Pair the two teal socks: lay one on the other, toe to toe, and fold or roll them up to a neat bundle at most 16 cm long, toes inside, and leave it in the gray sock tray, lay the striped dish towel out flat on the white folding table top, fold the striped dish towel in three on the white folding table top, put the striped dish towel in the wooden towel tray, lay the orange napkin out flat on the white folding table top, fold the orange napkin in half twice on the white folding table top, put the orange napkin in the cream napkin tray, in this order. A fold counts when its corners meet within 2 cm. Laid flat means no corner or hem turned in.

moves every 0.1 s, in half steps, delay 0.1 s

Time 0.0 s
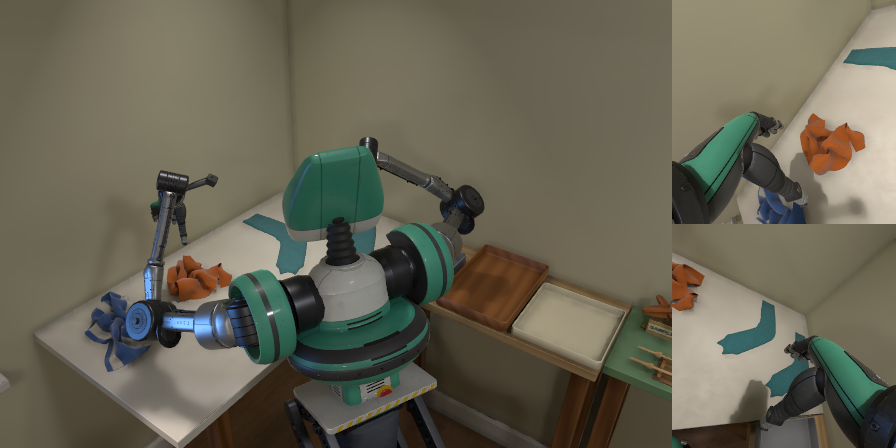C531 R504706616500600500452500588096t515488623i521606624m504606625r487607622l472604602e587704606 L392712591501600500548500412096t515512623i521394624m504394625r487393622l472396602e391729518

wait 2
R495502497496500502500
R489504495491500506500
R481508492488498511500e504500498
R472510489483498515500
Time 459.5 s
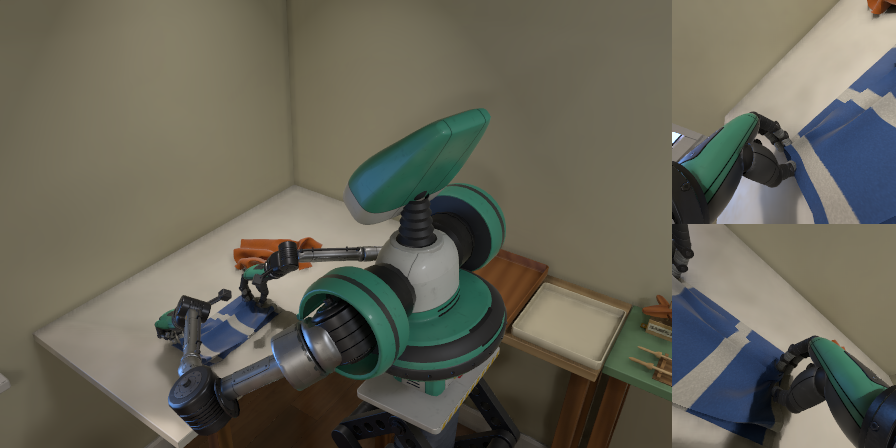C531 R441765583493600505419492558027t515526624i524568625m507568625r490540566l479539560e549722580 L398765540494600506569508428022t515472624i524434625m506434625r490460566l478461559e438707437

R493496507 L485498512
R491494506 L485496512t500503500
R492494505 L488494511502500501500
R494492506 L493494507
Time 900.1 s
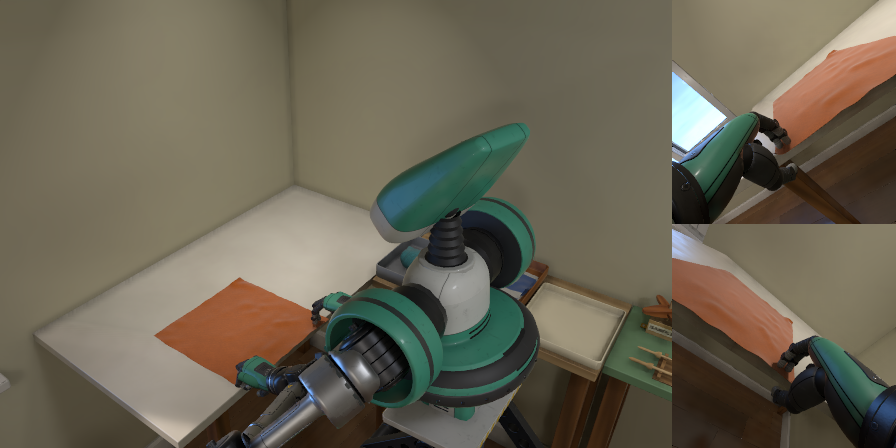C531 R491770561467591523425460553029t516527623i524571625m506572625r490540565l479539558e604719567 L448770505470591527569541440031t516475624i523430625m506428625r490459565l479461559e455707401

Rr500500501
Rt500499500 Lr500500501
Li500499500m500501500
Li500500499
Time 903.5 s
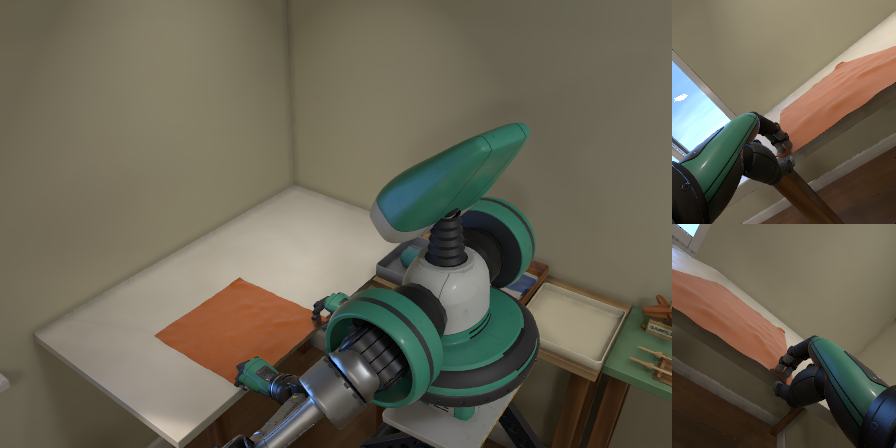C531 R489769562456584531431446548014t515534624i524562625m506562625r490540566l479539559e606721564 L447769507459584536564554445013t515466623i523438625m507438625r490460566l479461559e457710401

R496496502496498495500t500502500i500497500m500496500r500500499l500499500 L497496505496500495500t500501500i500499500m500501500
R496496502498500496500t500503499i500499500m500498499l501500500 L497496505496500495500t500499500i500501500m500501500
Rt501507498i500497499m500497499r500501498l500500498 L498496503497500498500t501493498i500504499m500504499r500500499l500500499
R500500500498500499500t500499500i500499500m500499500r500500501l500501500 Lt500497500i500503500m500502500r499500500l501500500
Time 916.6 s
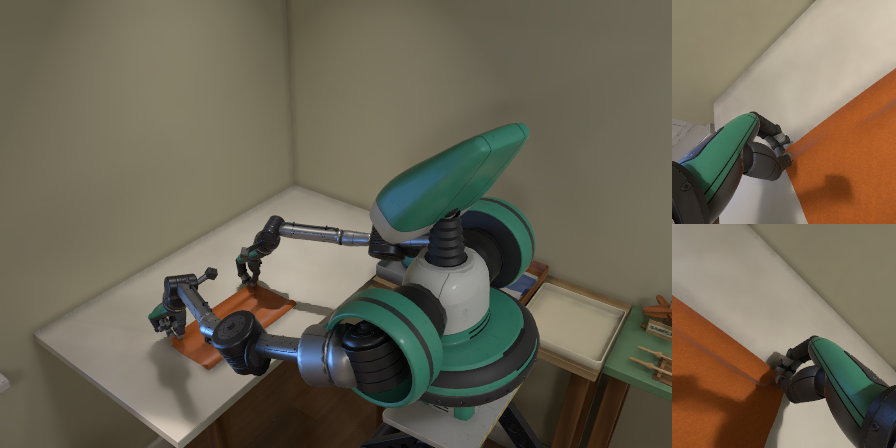C531 R437764601510599493419512557000t517545622i523556625m506553624r490543556l478542551e532702561 L395763545511599492575486436000t516457622i523445624m505446623r490457556l478458551e453696463

hold
Rt500501499i500498499m500501499r500499502l500499501 Lt500498499i500500499m501499500r500501502l500501501
Rt499488502i500507501m500510501r500497506l501499502 Lt499510502i501492501m501491502r500502506l501502506
Rt498480503i500513501m500515502r500497509l501498507 Lt499518502i501486501m501485502r500503507l501502505
Rt499481503i500514501m500514502 Lt499518502m500486501r500501507l501501507
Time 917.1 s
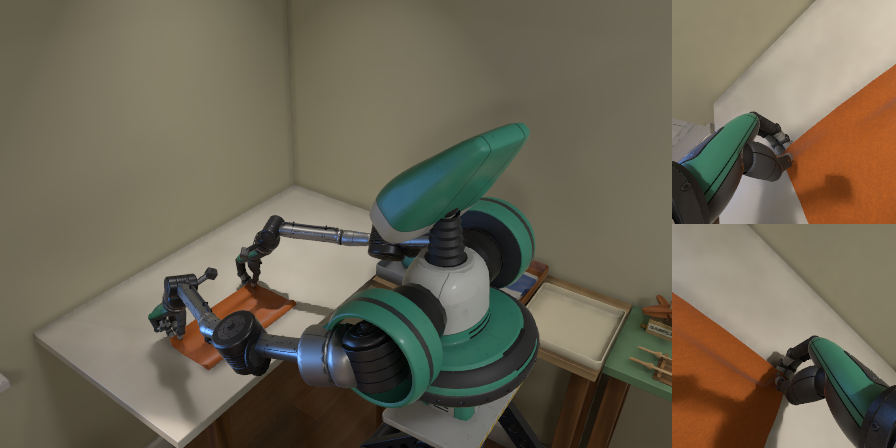C531 R437764601510599494419512557005t516539623i523559625m506559624r490541559l478541553e532702561 L395763545511599492575486436005t516461623i523441625m506441624r490459560l478460554e453696463

Rt499488501i500508500l500499505
Rr500500502 Lm500497500r500499503l500501502
Rl500500501 Lr500500502l500500501
Rl500500501
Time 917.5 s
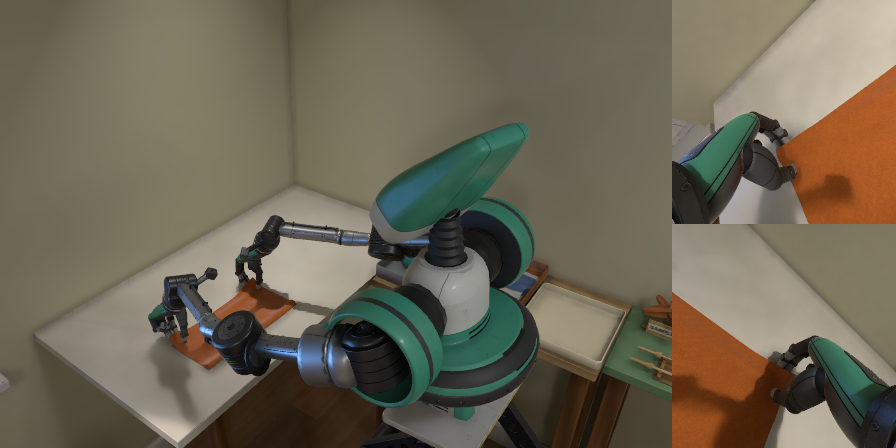C531 R437764601510599494419512557031t515524625i523570625m506570626r490540565l478539559e532702561 L395763545511599492575486436031t515476624i524431625m506430625r490460565l479461559e453696463

hold
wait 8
R498484499502500501500 L499484502502500504500
R498470496503500502500 L501470503504502505500
R505462492 L505460496
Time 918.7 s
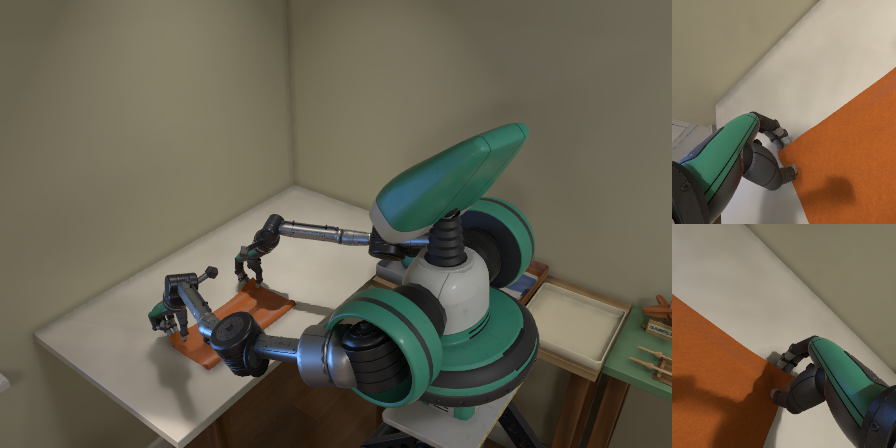C531 R437761601509599494419511557031t515523624i523570625m506570626r490540566l478539559e532702561 L395761545509599493575488435031t515476624i524431625m506430625r490460566l479461559e453696462

R514462485e532506528 L517460489502500501500e477488459
R528470475 L530466479
R542482465498498499500 L541478470
R546492463497500498500 L543488466
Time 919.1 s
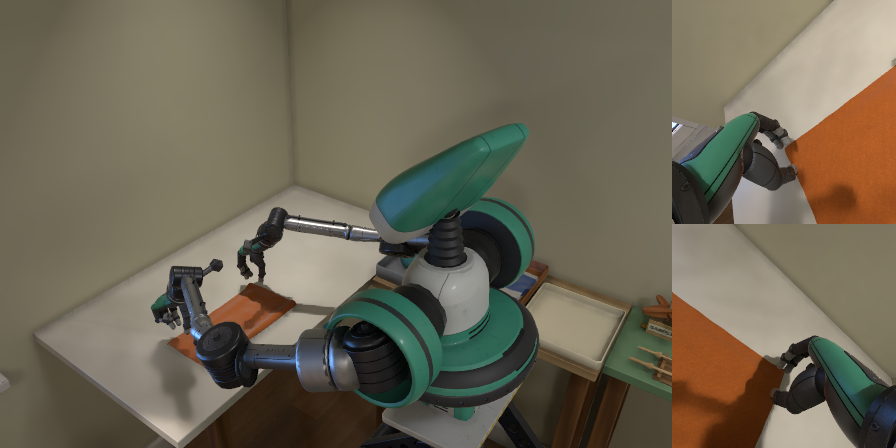C531 R442754596508600495418509557031t515523624i523570625m506570626r490540566l478539559e542706568 L401754541508600494575490435031t515476624i524431625m506430625r490460566l479461559e447695449

R543498463497500498500 L542494468
R542502465 L541500470498500496500
R542504465498500496500 L544504469
R543506463 L544506469
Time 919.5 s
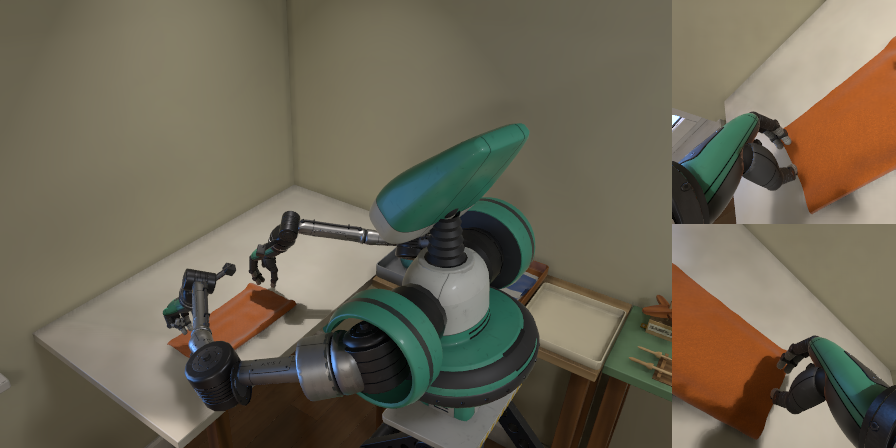C531 R451754589509599495418511557031t515523624i523570625m506570626r490540566l478539559e550710571 L409753535508599493575489435031t515476624i524431625m506430625r490460566l479461559e445696441

R543506463497500498500 L545508467497502498500
R542508465497500498500 L544508469e497498467
R537508469 L539510473498500496500
R529508474 L530508479
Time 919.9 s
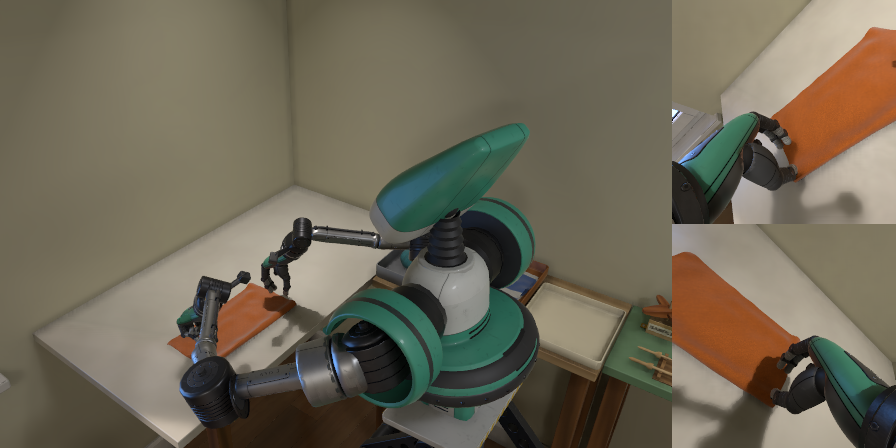C531 R460756581510599493419512557031t515523624i523570625m506570626r490540566l478539559e559713572 L418755528509599492575488435031t515476624i524431625m506430625r490460566l479461559e444697433

R522508481 L523508484
R511504490499500497500 L511504490
hold
hold
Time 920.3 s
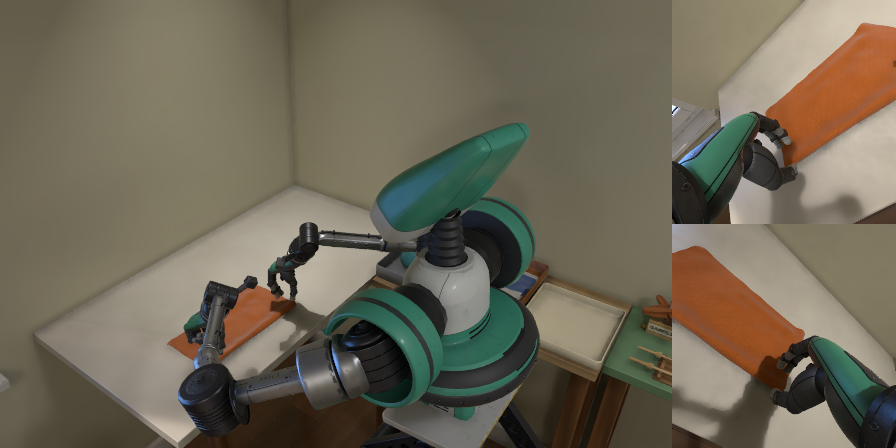C531 R463757578512599493419514557031t515523624i523570625m506570626r490540566l478539559e563715572 L422756526510599492575487435031t515476624i524431625m506430625r490460566l479461559e445698429

hold
R500502500 L502502501
R502506501 L502506501
R502512501 L503512499
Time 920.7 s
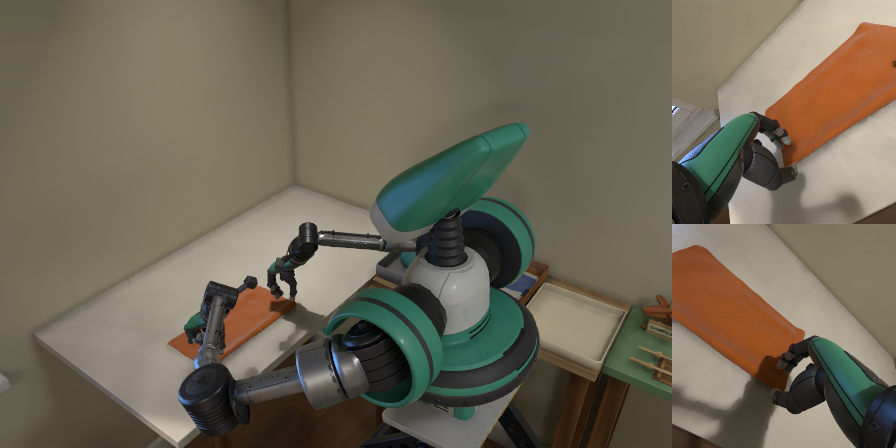C531 R463757578512599493419514557031t515523624i523570625m506570626r490540566l478539559e563715572 L423757526511599492575487435031t515476624i524431625m506430625r490460566l479461559e445698429

R502514501 L503514499
R502514501499500502500 L503516499
R502514501 L503514499
R502514501 L503514499498500499500
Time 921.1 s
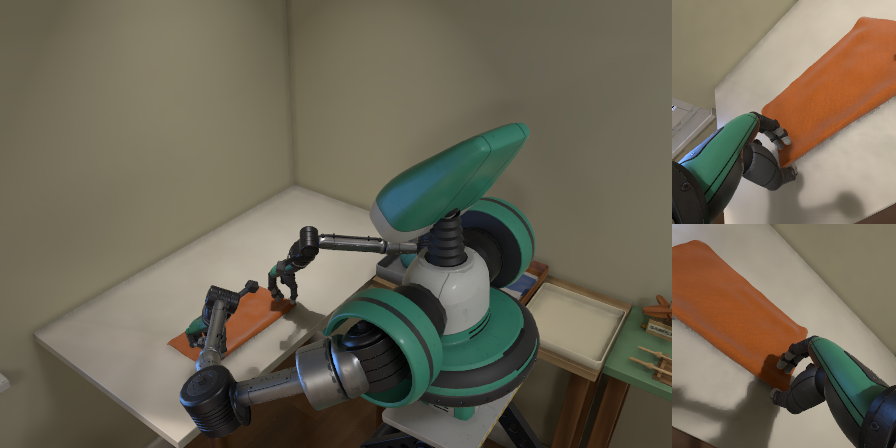C531 R464760578511599492419514557031t515523624i523570625m506570626r490540566l478539559e564716572 L423760526511599492575486435031t515476624i524431625m506430625r490460566l479461559e445699429

R503514499 L503514499
R503514499498500499500 L501516498
R503514499 L502516497
R502512497 L505512496
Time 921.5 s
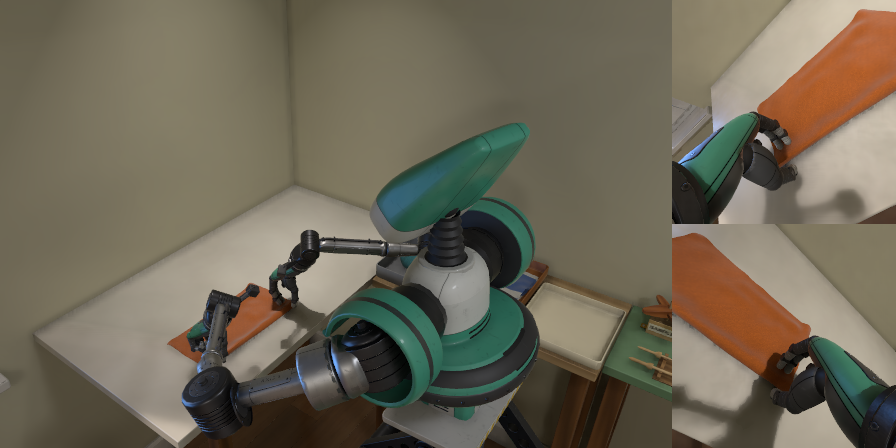C531 R464764578512599492419514557031t515523624i523570625m506570626r490540566l478539559e564717571 L424763525511599491575485435031t515476624i524431625m506430625r490460566l479461559e446700430

R506508494 L506508494
R510504492 L507506493
R511502490e512496508 L510504492
R511500490 L512500493
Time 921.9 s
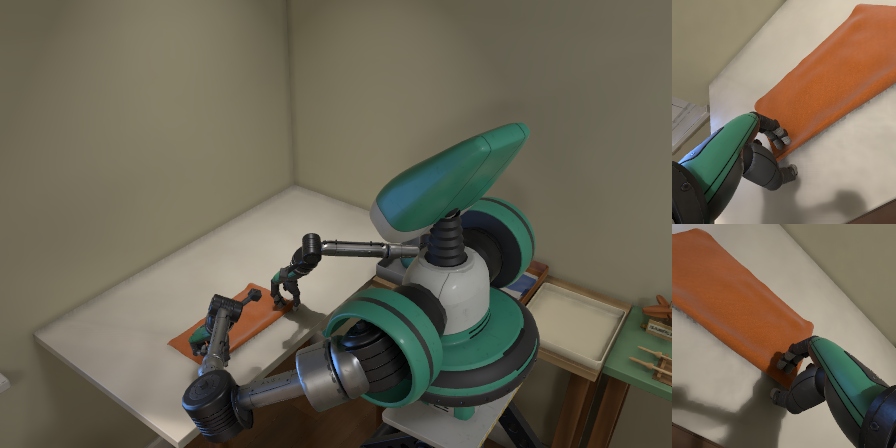C531 R466765577512599492419514557031t515523624i523570625m506570626r490540566l478539559e565717571 L425765524511599491575486435031t515476624i524431625m506430625r490460566l479461559e446701429

R510498492 L509500494
R509498494 L506500494
R505500496 L504500493
R502500497
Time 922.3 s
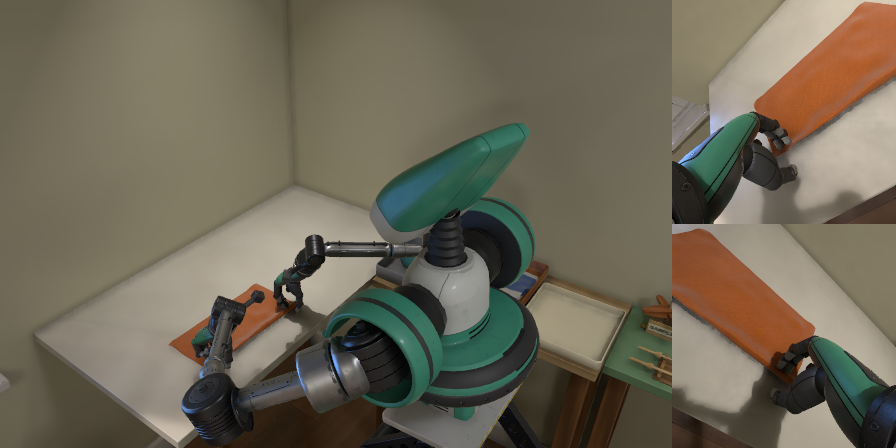C531 R468765575511599492419514557031t515523624i523570625m506570626r490540566l478539559e568717572 L427765523511599491575486435031t515476624i524431625m506430625r490460566l479461559e446702427

hold
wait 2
R503500499 L503498499
R505498496 L506498499
R506500494 L505498496
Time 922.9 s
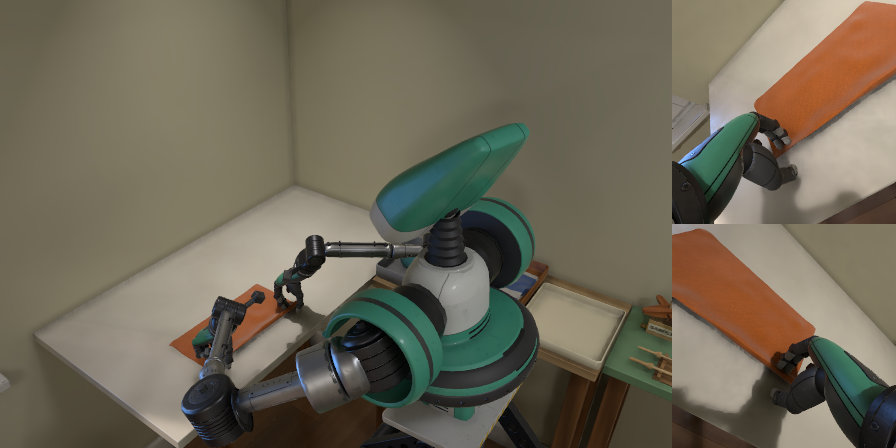C531 R468765575512599492419514557031t515523624i523570625m506570626r490540566l478539559e568717572 L427765523511599491575486435031t515476624i524431625m506430625r490460566l479461559e446702426

R506500494 L505498496502500501500
R506500494503498499500 L505498496
R506498494 L505498496
R504498498500500500500
